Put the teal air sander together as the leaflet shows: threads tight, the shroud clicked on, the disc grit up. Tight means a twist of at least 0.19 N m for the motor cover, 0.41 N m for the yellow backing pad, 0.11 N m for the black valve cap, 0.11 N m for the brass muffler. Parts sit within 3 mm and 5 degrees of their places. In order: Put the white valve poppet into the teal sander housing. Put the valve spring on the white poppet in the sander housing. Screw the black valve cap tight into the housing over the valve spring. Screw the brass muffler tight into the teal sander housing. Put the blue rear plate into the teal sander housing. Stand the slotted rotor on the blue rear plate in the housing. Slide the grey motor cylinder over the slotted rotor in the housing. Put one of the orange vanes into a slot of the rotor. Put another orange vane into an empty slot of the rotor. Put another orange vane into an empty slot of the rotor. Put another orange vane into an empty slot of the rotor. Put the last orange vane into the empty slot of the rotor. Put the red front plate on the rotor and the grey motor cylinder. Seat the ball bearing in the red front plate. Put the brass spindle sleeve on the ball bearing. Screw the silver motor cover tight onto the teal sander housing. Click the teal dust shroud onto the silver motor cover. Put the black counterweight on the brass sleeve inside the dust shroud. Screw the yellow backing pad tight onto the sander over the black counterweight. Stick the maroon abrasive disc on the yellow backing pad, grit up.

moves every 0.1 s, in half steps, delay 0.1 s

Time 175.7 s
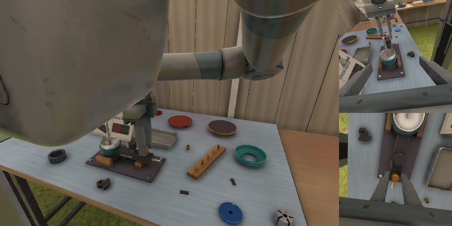C525 R479589371502600499526500597032e562518375 L416575387584541464461499408128e315481384

R501498496499412502500
R501498498500412500500
R503498499500420500500
R501498498500444500500
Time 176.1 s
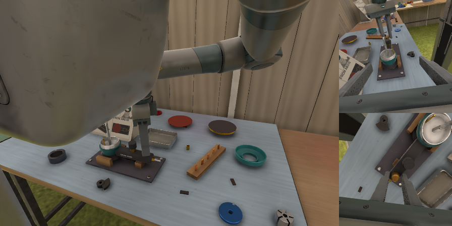C525 R479590371501600500480500598032e562511378 L416575387584541464461499408128e315481384

hold
hold
R501498496500496500500
hold
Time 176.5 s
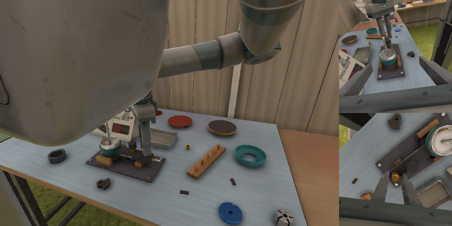C525 R479589371501600500462500592032e561508380 L416575387584541464461499408128e315481384

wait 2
R501498498500500500496
hold
R501500498500500500496
hold
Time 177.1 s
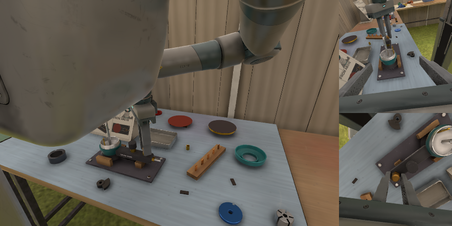C525 R479589371501600500462501592028e561508380 L416575387584541464461499408128e315481384

R501500496500500500496
hold
R501498496500500500496
hold
R501498496500500500496
hold
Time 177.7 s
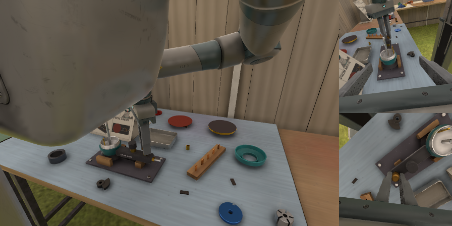C525 R479590371501600500462501592020e561508380 L416575387584541464461499408128e315481384

hold
hold
hold
hold
hold
R501498498
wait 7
R501498498500510500500
R501498498500540500500
R501498498500572500500
R501498496500596500500
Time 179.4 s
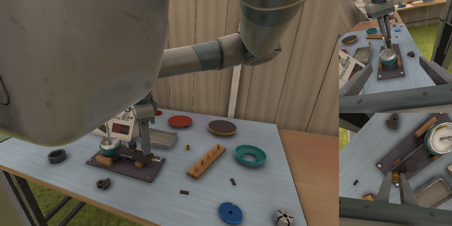C525 R479590371502600500470501596020e561509380 L416575387584541464461499408128e315481384

R501498496502608501500
R501498496502612501500
R501498496502612501500
R501498498500612500500
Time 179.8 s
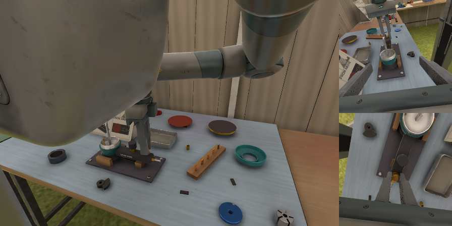C525 R479590371501600499525500597020e563517375 L416575387584541464461499408128e315481384

R501498498500614500500
R501498498500614500500
R501498498502614501500
R501498498502614501500
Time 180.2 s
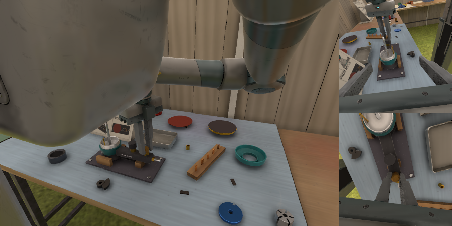C525 R479590370501600499575500566020e563526369 L416575387584541464461499408128e315481384

R501498498502614501500
R501498498502614501500
R501498498502614501500
R501498498502614501500
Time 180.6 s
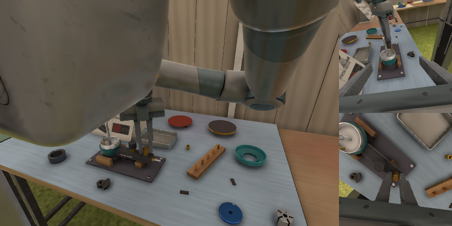C525 R479590370500600499599500512020e562536362 L416575387584541464461499408128e315481384

R501498498500612500500
R501498498500612500500
R501498498500612500500
R501498498500614500500
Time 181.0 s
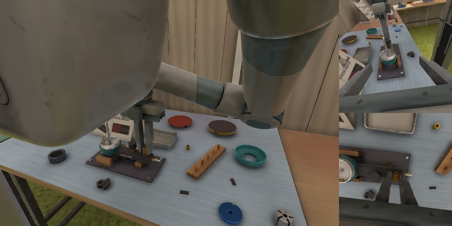C525 R479590370500600499589500454020e559545355 L416575387584541464461499408128e315481384

R501498498502614501500
R501498498502604501500
R501498498500574500500
R501498498500542500500
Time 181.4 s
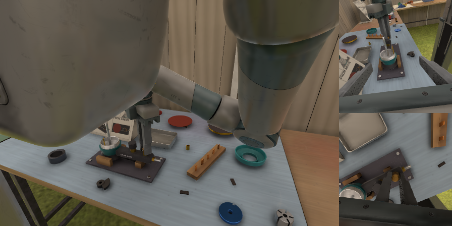C525 R479590370499600500549500413020e555554347 L416575387584541464461499408128e315481385

hold
hold
hold
hold
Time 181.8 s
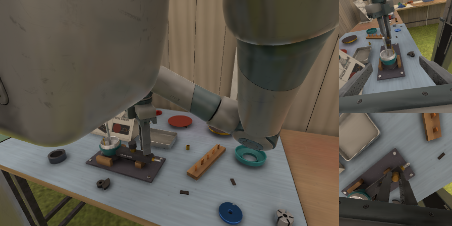C525 R479590370499600500538500408020e554554346 L416575387584541464461499408128e315481385

R501498498500500500514
R501498498500500500512
hold
hold
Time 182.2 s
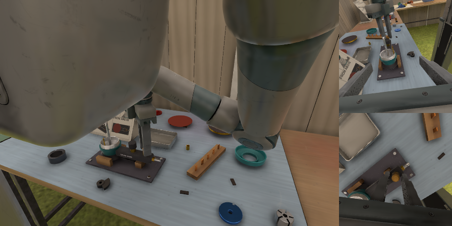C525 R479590370499600500538500408032e554554346 L416576387584541464461499408128e315481385

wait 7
R501500496500492500500
R501500496500470500500
R501498496500444500500
R501498496500426500500
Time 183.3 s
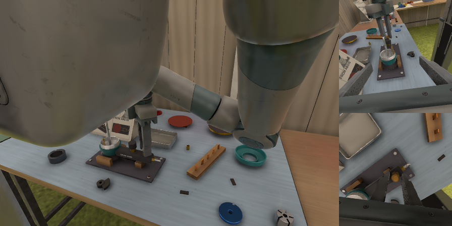C525 R479590370500600500545500411032e554554347 L416575387584541464461499408128e315481385

R501498498500416500500
R501498498500412500500
R503498499499412502500
R503498497499412502500
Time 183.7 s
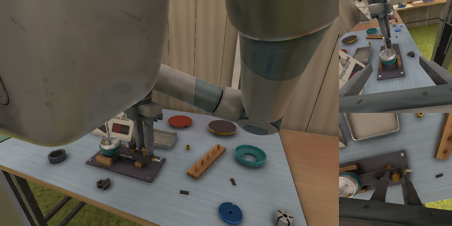C525 R479590370500600500578500438032e558548352 L416576387584541464461499408128e315481385

R503498497499412502500
R501498496500412500500
R501498498500412500500
R501498498498412499500
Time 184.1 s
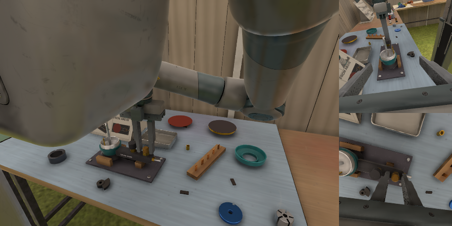C525 R479590370500600500598500480032e561541358 L416575387584541464461499408128e315481385

R501498498498412499500
R501498496498414499500
R501498496499414502500
R501498496499412502500
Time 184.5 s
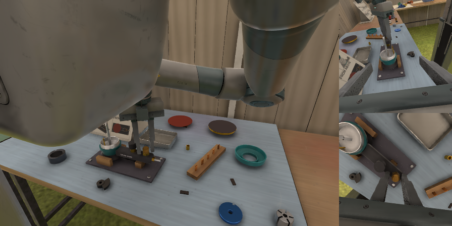C525 R479590370501600499597499526032e562534364 L416576387584541464461499408128e315481385

R501498496499412502500
R501498498500412500500
R501498498500412500500
R501498498500412500500
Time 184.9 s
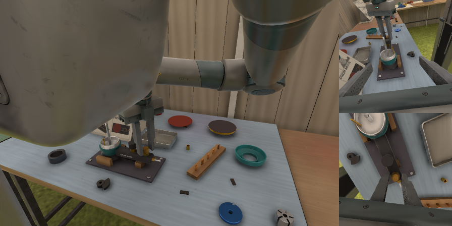C525 R479590370501600499575500566032e563527369 L416575387584541464461499408128e315481384

R501500496498412499500
R501500496498412499500
R501498498498412499500
R501498498499412502500
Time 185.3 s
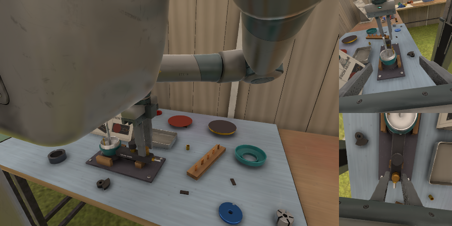C525 R479590370502600499537500593032e562520373 L416575387584541464461499408128e315481384

R501498498499412502500
R501498498499412502500
R503498499500412500500
R503498499500420500500
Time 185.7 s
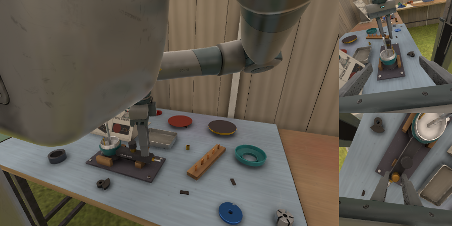C525 R479590371501600500491500600032e562514377 L416575387584541464461499408128e315481384

R501498498500444500500
R501498498
hold
R501498496500496500500
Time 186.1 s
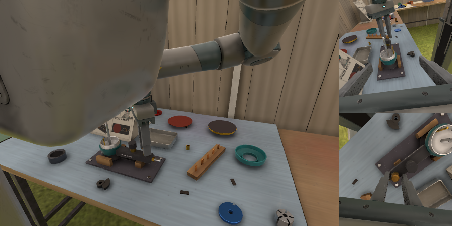C525 R479590371502600500463500593032e561508380 L416575387584541464461499408128e315481384

hold
hold
hold
R501500498500500500496
hold
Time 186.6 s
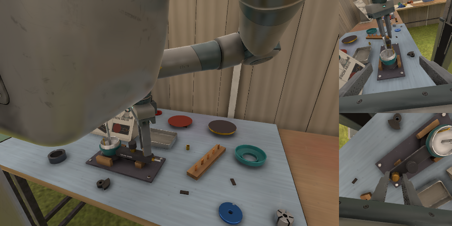C525 R479590371502600500462500592030e561508380 L416575387584541464461499408128e315481384

R501500498500500500496
R501498496
R501498496500500500496
hold
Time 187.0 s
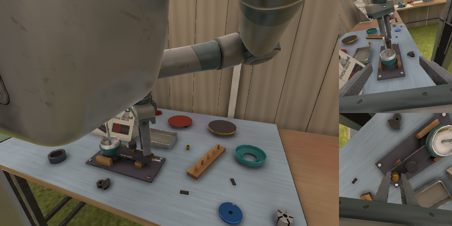C525 R479590371502600500462501592020e561508380 L416575387584541464461499408128e315481384

R501498496500500500496
hold
R501498496500500500496
hold
hold
hold
hold
hold
R501498498
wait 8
R501498498500510500500
R501498498500540500500
R501498498500572500500
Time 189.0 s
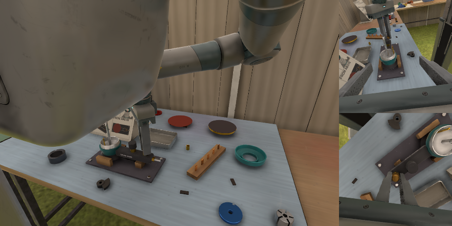C525 R479590371502600500462501593020e561508380 L416575387584541464461499408128e315481384

R501498496500596500500
R501498496502608501500
R501498496502612501500
R501498496502612501500
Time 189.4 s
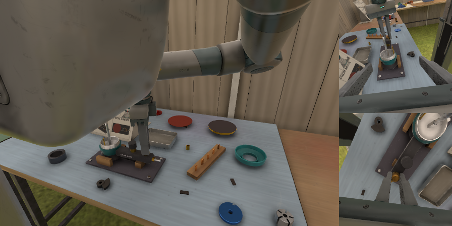C525 R479590371502600499503501600020e562515376 L416575387584541464461499408128e315481384

R501498496500612500500
R501498496500614500500
R501498496500608500500
R501498498501588498500
